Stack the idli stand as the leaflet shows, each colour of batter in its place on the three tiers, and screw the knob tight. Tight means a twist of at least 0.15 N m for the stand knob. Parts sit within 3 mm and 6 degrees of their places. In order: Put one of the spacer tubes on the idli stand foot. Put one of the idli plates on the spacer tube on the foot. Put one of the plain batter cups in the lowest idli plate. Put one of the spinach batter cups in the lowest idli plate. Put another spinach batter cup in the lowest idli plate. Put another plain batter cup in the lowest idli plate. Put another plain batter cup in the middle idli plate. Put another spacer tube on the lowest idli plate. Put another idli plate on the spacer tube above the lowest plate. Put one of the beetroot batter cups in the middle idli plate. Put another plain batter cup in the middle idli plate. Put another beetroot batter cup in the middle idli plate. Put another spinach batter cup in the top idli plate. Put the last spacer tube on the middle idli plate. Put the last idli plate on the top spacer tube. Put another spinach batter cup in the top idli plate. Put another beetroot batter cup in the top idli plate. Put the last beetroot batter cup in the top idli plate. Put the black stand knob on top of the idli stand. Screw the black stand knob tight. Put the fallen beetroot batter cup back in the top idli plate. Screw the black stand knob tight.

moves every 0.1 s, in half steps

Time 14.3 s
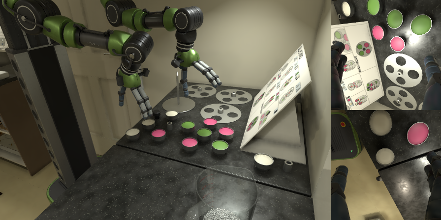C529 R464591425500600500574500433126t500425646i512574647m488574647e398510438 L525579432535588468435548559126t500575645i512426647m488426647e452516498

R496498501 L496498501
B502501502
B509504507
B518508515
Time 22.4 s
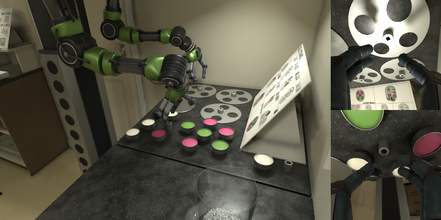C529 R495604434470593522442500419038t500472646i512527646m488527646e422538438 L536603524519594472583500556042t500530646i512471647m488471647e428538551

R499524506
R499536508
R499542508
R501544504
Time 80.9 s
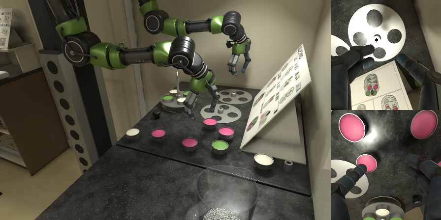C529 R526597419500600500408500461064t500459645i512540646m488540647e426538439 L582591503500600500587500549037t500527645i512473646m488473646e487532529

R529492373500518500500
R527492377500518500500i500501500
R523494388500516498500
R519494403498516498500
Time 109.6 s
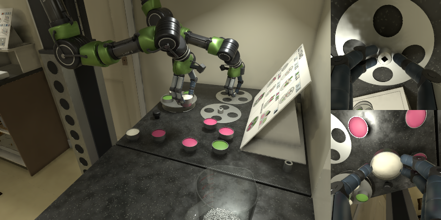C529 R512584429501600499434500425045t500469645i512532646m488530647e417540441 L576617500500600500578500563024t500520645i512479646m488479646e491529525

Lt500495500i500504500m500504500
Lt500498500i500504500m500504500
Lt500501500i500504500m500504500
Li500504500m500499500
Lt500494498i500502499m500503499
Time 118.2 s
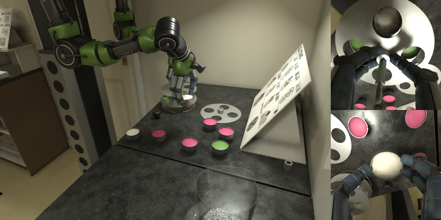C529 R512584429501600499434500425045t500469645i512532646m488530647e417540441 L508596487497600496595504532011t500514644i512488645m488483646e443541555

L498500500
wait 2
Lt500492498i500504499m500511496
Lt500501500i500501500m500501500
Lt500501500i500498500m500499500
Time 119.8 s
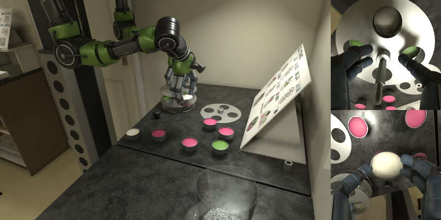C529 R512584429501600499434500425045t500469645i512532646m488530647e417540441 L508596487497600496595504532042t500529645i512471646m488471646e443541555

L492478515
L488460528504500497500
L487448540505498495500t500502500i500499500m500499500
L497442555505498495500
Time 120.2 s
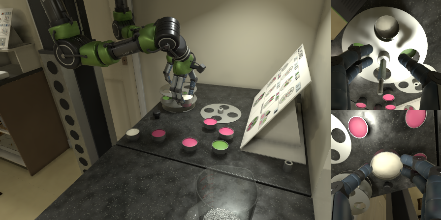C529 R512584429501600499434500425045t500469645i512532646m488530647e417540441 L506591491498600497595503532042t500530645i512471646m488471646e441540557

R499498504 L512444571505500495500t500503500i500497500m500497500
R500498514500496498500 L538460582504500497500
R504498526500494500500 L557480589t500504500i500496500m500496500
R508496541500490500500 L569494591
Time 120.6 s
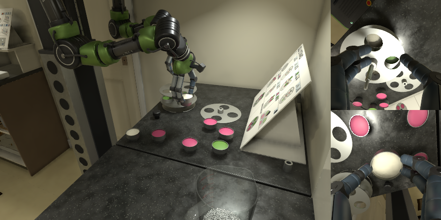C529 R512584431501600499436500424045t500469645i512532646m488530647e417540441 L511584503499600499595501533048t500533645i512468646m488468646e436539560

R512494555500488500500 L574502595t500504500i500496500m500496500
R516494571500484500500 L573504593
R519494582500482500500 L571504587t500504500i500496500m500497500
R523492592502480500500 L563500576
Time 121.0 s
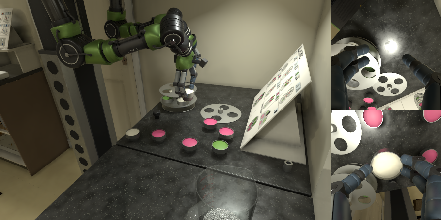C529 R515583441501600499442500419045t500469645i512532646m488530647e419540443 L523585518499600499595501533055t500537645i512464646m488464646e433540555

R524492598502478500500 L555496565m500498500
R524494602502478500500 L541496551m500498500
R521498606500478500500 L529500536
R516502605500480500500 L515500520
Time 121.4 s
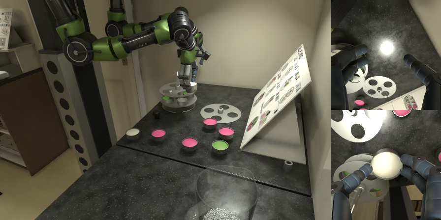C529 R519583457501600499453500412045t500469645i512532646m488530647e424539445 L531585527499600499595501533059t500539645i512463646m488462646e434540551

R512506601502480500500
R505506596502480500500 L500498502
R499508595502482500500
R495508594500482498500
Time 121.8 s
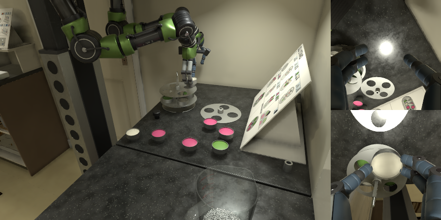C529 R521584474501600499463500407045t500469645i512532646m488530647e428538449 L532585529500600500595500533059t500539645i512463646m488462646e435540551

R492510590500484498500
R491514578502486498500
R491520566502488498500
R492524544
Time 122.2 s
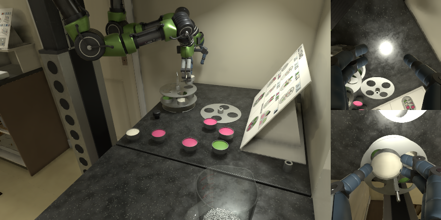C529 R520586488502600499471500404045t500469645i512532646m488530647e429537452 L532585529500600500595500533059t500539645i512463646m488462646e435540551

R493522525
R495516511
hold
hold
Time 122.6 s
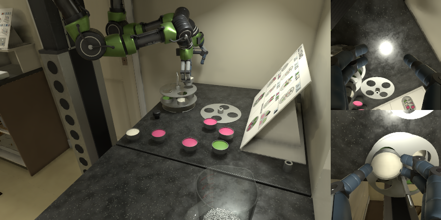C529 R519590491502600500472500404045t500469645i512532646m488530647e429537453 L532585529500600500595500533059t500539645i512463646m488462646e435540551

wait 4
R498498498 L496498499
hold
hold
R498498498
hold
hold
R498504498498500502500
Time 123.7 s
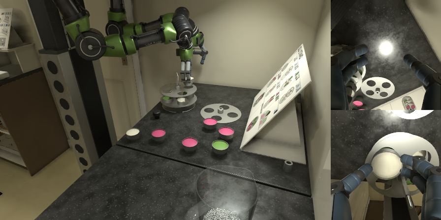C529 R519590491502600500472500404045t500469645i512532646m488530647e429537453 L532585528500600500595500533059t500539645i512463646m488462646e435540551

R498512498499500504500
R496516499
R496518499
R496518501
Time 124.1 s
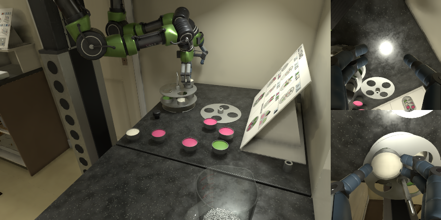C529 R519593491500600499472499404045t500469645i512532646m488530647e430537453 L532585528500600500595500533059t500539645i512463646m488462646e435540551

R496518501
R496516501
R496514501
R496512501
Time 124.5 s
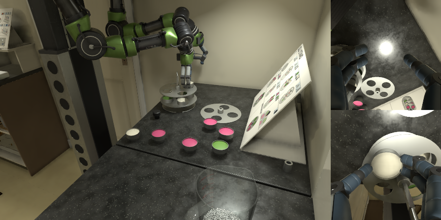C529 R519595491500600499472499404045t500469645i512532646m488530647e430537453 L532585528500600500595500533059t500539645i512463646m488462646e435540551

R496510501t500508499i500492498m500494499
Rt500503500i500497500m500498500
Rt500499500i500501500m500501500
Rt500498500i500502500m500502500
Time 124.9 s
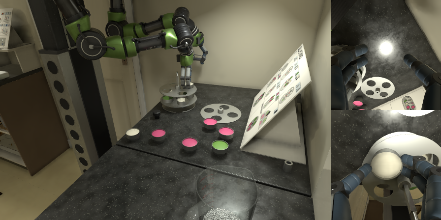C529 R519597491500600499472499404048t500467645i512533647m488531647e430537453 L532585528500600500595500533059t500539645i512463646m488462646e435540551

R498500498t500497500i500504500m500504500
Rt500496500i500504500m500505500
Rt500494500i500505500m500506500
hold
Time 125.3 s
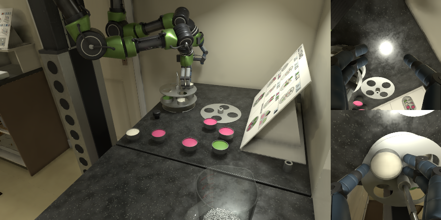C529 R519597491500600499472499404057t500462645i512537647m488537647e430537453 L532585528500600500595500533059t500539645i512463646m488462646e435540551

Ri500502500
hold
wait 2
R496486501
R498472498i500501500m500501500
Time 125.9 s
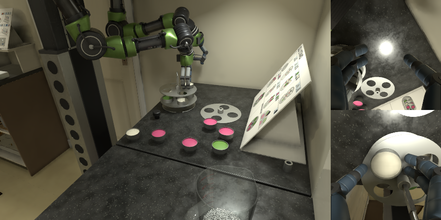C529 R519596491500600499472499404060t500461645i512538647m488538647e430537453 L532585528500600500595500533059t500539645i512463646m488462646e435540551

R504458485500502500500
R511454464500506500500t500498500i500502500m500502500
R521462433500514500500
R530476407502520500500t500497500i500502500m500502500
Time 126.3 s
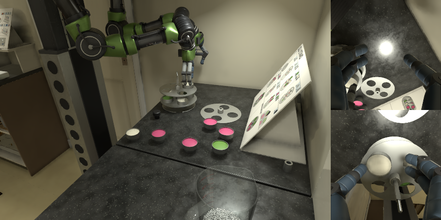C529 R521589484500600499468499405063t500459645i512540647m488540647e430537452 L532585529500600500595500533059t500539645i512463646m488462646e435540551

R537492390502524500500i500502500m500502500
R540502383502526500500
R538516380500526500500
R532528379500526500500
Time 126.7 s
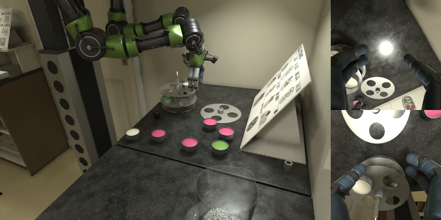C529 R528590465500600501455501411066t500458645i512541647m488541647e433536447 L532585528500600500595500533059t500539645i512463646m488462646e435540551

R522538380498526500500
R514544381498526500500
R512546379498524500500
R516548381500524498500
